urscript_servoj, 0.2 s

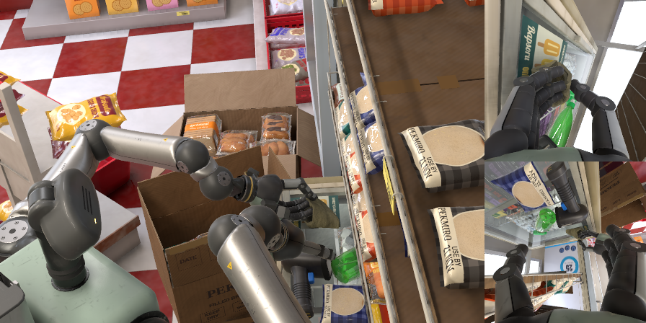R joints -12 115 68 141 -73 26 61, 413 -217 1007, 57 23 -79, -38 93 0, 122, tips 0 -71 145, 23 69 147, 0 69 147, -23 69 147. L joints 94 30 -84 112 -53 -37 -52, 641 -43 875, 74 -44 -51, 45 -25 86, 3, tips 0 15 147, 23 -11 147, 0 -6 143, -23 -10 147. Torso joints 479. Camera -379 -1018 2109, 52 60 -61, 69 -71 -11
servoj([-0.2025, 2.0039, 1.1814, 2.4672, -1.2729, 0.4625, 1.0707]) # right
rq_move(7) # right
set_thumb([0.000, -0.071, 0.145]) # right
set_index([0.023, 0.069, 0.147]) # right
set_middle([0.000, 0.069, 0.147]) # right
set_ring([-0.023, 0.069, 0.147]) # right
servoj([1.6398, 0.5311, -1.4656, 1.9593, -0.9217, -0.6539, -0.9017]) # left
rq_move(250) # left
set_thumb([0.000, 0.015, 0.147]) # left
set_index([0.023, -0.011, 0.147]) # left
set_middle([0.000, -0.006, 0.143]) # left
set_ring([-0.023, -0.010, 0.147]) # left
set_torso([0.479])

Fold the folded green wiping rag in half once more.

rq_move(9) # right
servoj([1.6196, 0.5420, -1.4731, 1.9714, -0.8560, -0.6950, -0.9462]) # left
rq_move(255) # left
set_thumb([0.000, 0.009, 0.145]) # left
set_index([0.023, -0.012, 0.147]) # left
set_middle([0.000, 0.001, 0.140]) # left
set_ring([-0.023, -0.011, 0.147]) # left
